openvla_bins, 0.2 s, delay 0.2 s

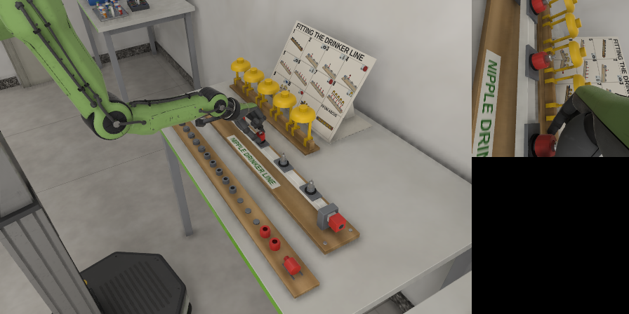R 73 -69 1162, 61 71 36, 29 -62 73, 19, tips 15 23 124, 15 71 125, 7 43 74, -10 40 66. Base. Camera 786, -7 -77 -63

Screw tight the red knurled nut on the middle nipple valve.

128 128 128 128 128 128 24 128 130 128 128 126 128 128 128 128 128 128 128 128 128 128
